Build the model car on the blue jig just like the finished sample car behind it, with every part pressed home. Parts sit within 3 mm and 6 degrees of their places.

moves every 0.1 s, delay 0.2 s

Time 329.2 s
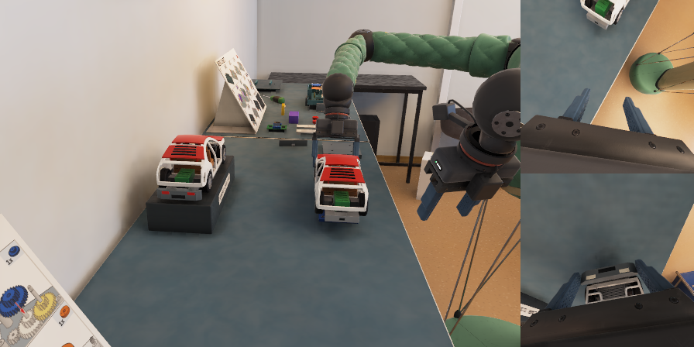C522 R551608534495591458599500490097e596540674 L572578409491590543598500520059e694556346

R501498500
R501498499
R501498499
R501498499
R501498498
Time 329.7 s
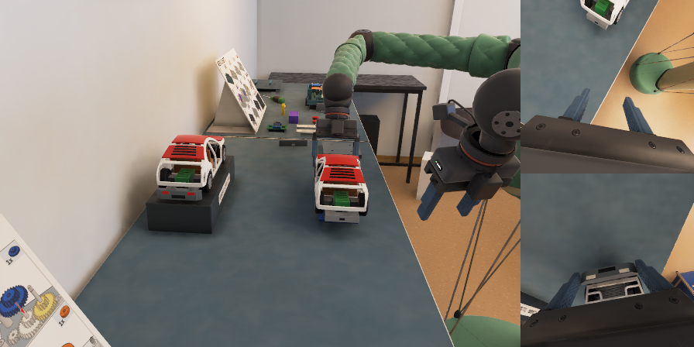C522 R551607533495591458599500490097e596540674 L572578409491590543598500520059e694556346

R501499498
R501499498
hold
hold
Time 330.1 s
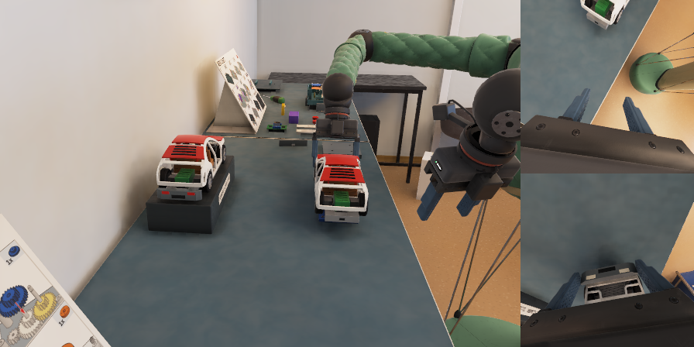C522 R551607532495591458599500490097e596540673 L572578409491590543598500520059e694556346

hold
R502498499
R501498498
R501498498
R501498499
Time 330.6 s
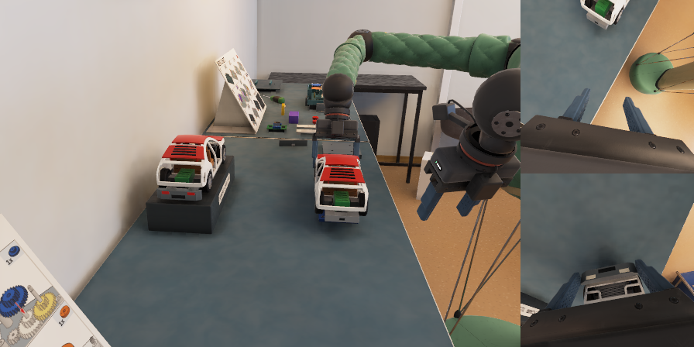C522 R551608532495591458599501490097e595540673 L572578409491590543598500520059e694556346

R501498499
hold
hold
R501498500
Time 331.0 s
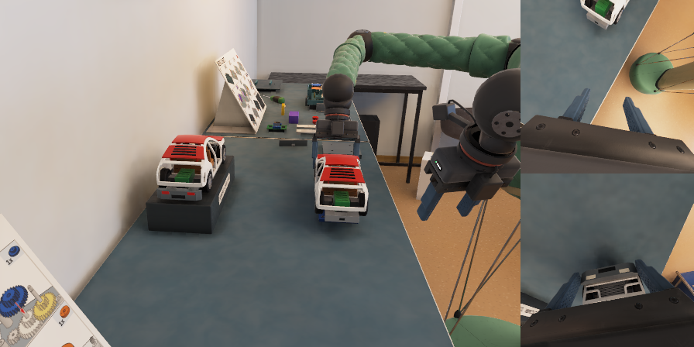C522 R551608531495591458599500490097e595540672 L572578409491590543598500520059e694556346

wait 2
R501498500
R501498498
hold
R501498498
R501498498
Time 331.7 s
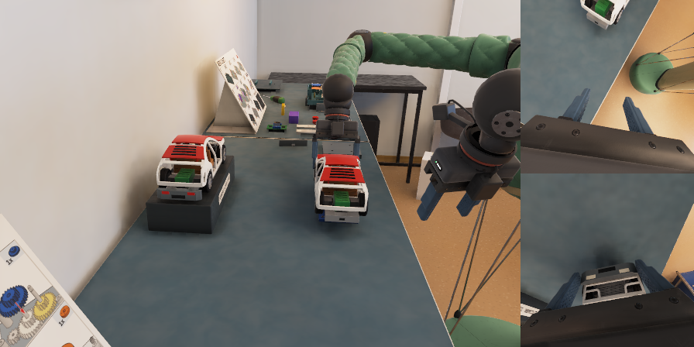C522 R551608530495591458599500490097e594540671 L572578409491590543598500520059e694556346

R501498498
R501498498
R501498497
hold
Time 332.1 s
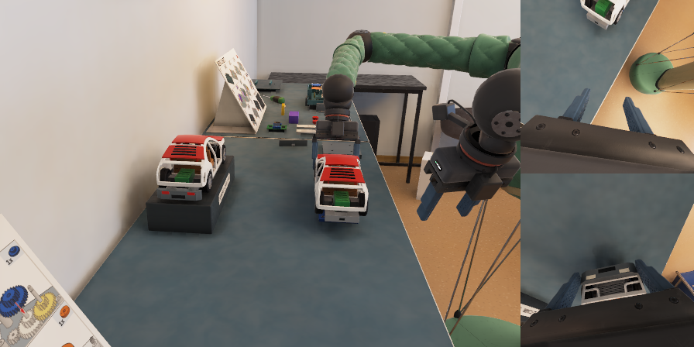C522 R551608530495591458600500490097e594540671 L572578409491590543598500520059e694556346

hold
R501498497
hold
R501498498
R501498499
hold
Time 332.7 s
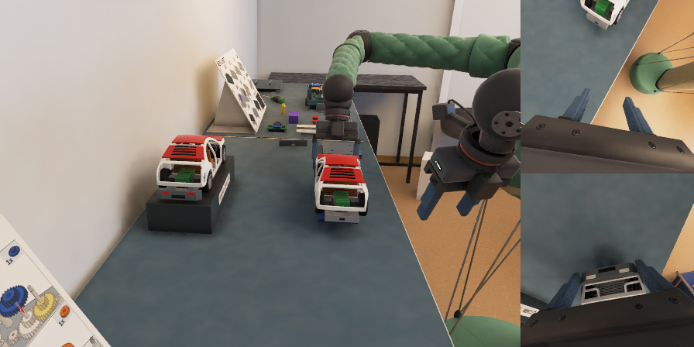C522 R551608530495591458600500490097e594540671 L572578409491590543598500520059e694556346

R501497500
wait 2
R501497500499500500514
R501497500499500500509
hold
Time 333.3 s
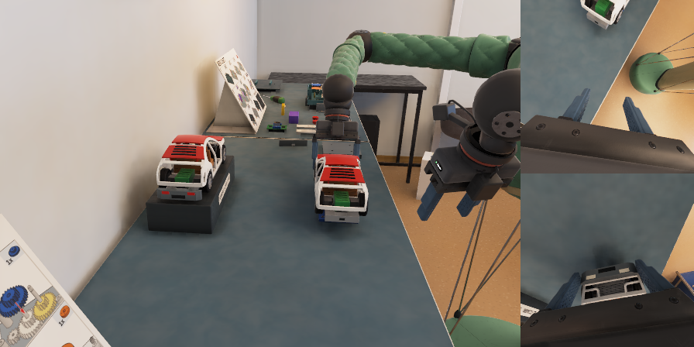C522 R551608530496591458600500490097e594540671 L572578409491590543598500520059e694556346

hold
hold
hold
R502498502
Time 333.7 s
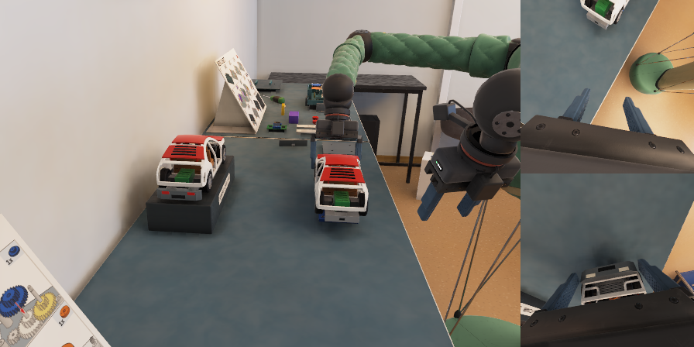C522 R551607529496591458600500490106e594541671 L572578408491590543598500520059e694556346

R502497505
R502495508
R502494509
R503494509
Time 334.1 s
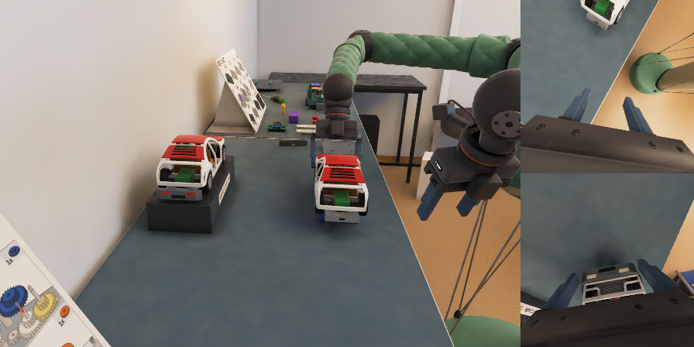C522 R551607531496590458600500490106e594541672 L572578409491590543598500520059e694556346

R503495508
R502496505
hold
R501498501
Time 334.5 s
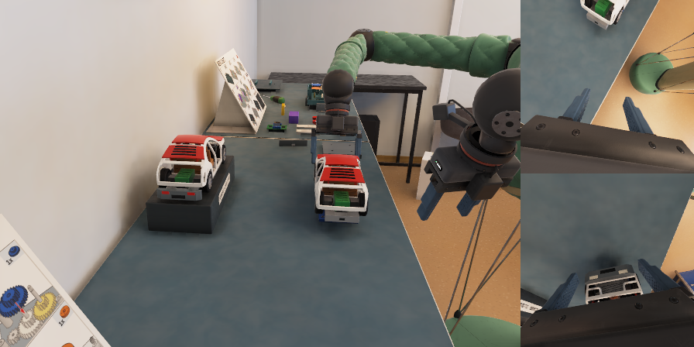C522 R551605534496590458600500490106e597540675 L572578409491590543598500520059e694556346

hold
hold
R502496504 L500498505
R502494509 L498497510499500500500
R502490515e507494509 L495496517497500500500
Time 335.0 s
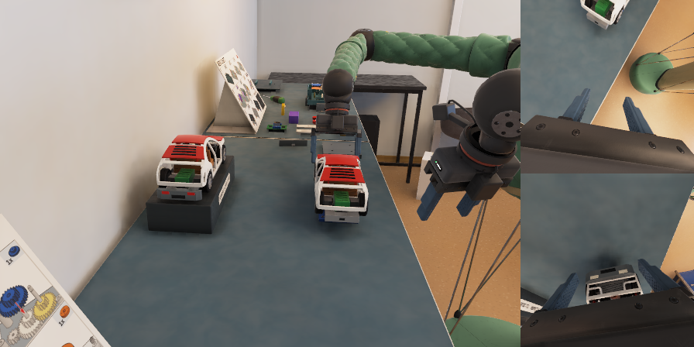C522 R551605535496590458600500490106e597540675 L572578409491590543598500520059e694556346

R503486520 L492496523496501500500e473495494
R504483525 L490495530496501500500
R505483527 L487494536496501499500
R506482528501500500500e516489517 L485492542494501499500
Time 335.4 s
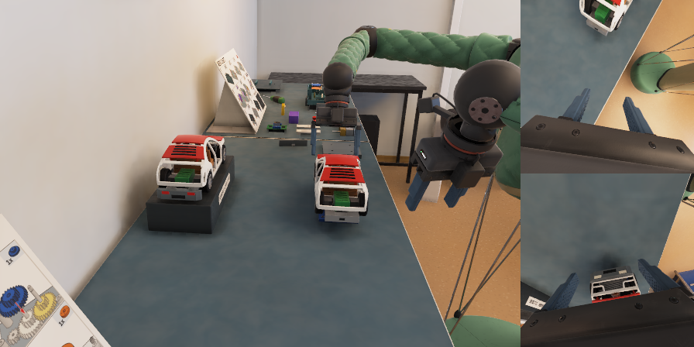C522 R552601542495590458599500490106e601537680 L569577417492592539598500519059e688554345

R509486530501501500497 L484493546494501499500e438487498
R513487533502502500500 L483492547494501500500
R517490537502502499490 L484493546494501500500
R520488542503502499496e531491526 L484492547493501499500
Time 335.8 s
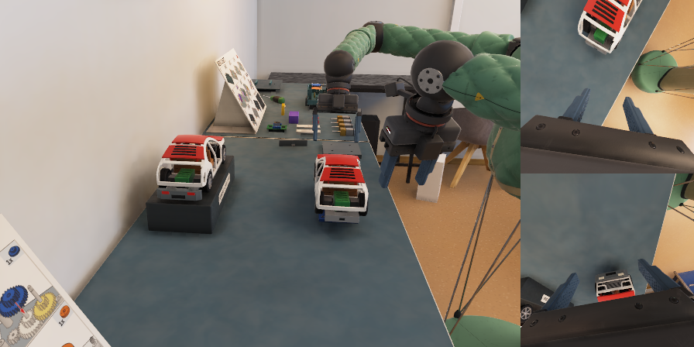C522 R555594554495591459599501489104e610534689 L562575435494595532598500518059e667548343

R524490545504503499500 L484493547493501499504
R525491545504503499500 L484494547494501499500
R525492545504503499493e538495525 L484494546494501499500
R525492546504503499500 L485495548494501500500
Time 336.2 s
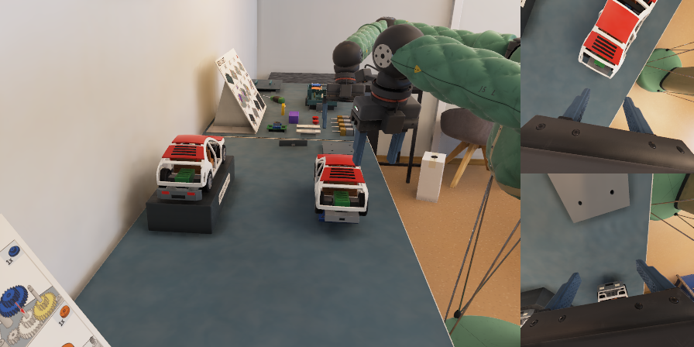C522 R563590572494593463599500485099e624530701 L554572455496597522599501517059e638543346

R525493545504503499490 L488497549494501500500
R524492544504503498500e540497520 L490499548494501499500
R524491545504503498497 L491500548495501499505e437491536
R525491545504503499500 L492503548495501500500
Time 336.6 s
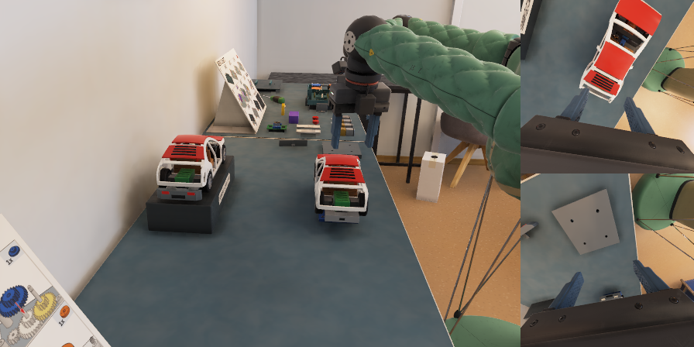C522 R573587592494595469598500480089e643529713 L547571475497599513599501515063e609540356

R525491545504503499496 L494504549495501500504
R525492545504503499500 L495505550494501500500e443493547
R524491546504504499497e547502512 L495505551494502500504
R524491546504504499500 L495505551495502500500
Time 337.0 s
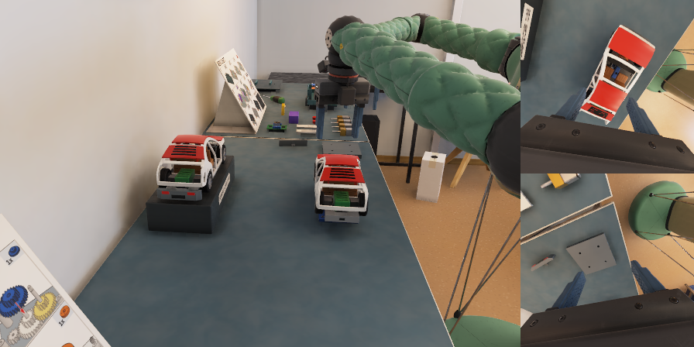C522 R583584611494596474597499476082e664527722 L543573496498600505599501514072e583537372

R524491545504503499496 L496505550495501500503
R525493545504503499500 L496507549495501500500
R525492544504503499500 L495506550495501500504
R523492541504503499500e540504502 L494506550495501500500
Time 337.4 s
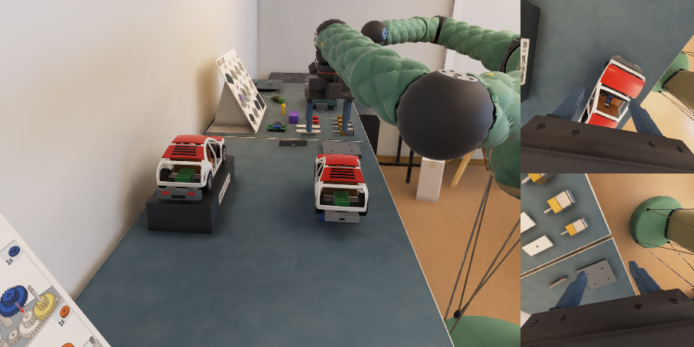C522 R593581631494598480596500471075e686529727 L541576518499600496599502512079e562533393

R519493535503503498496 L494506548495501500504
R516493529503502499500 L494506548495501500500
R513495523503501499500 L494507547495501500504e475497560
R509496515502501499500 L495507546495501500500
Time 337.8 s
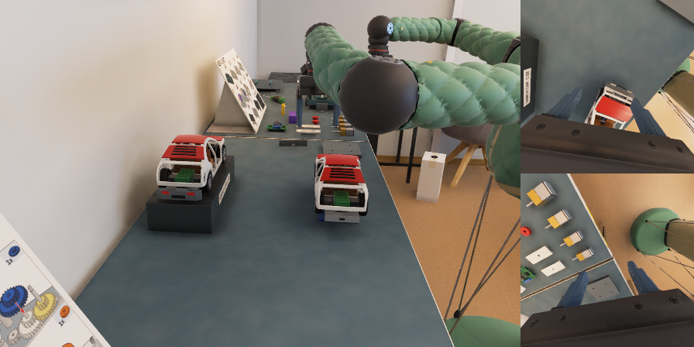C522 R602578648495599484594500466071e706532728 L538579540499599488599502510087e546532417

R506496509 L494506548495501499504
R504497504e501497500 L494505547495501499500e485488561
L495506547495502500504e489479562
R501498498 L496504548495502500500
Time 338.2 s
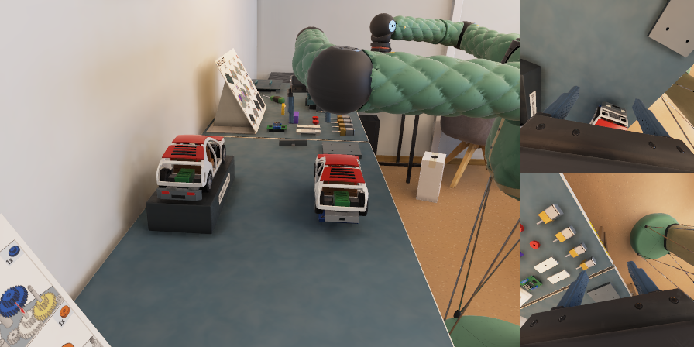C522 R605577655495599486594500465071e714535728 L535583561501598480600501508095e537530443

L497506548495501500504e494496563
L496506548496501500500e499484565
L495505548496501500504e502484565
L495505548495501500500
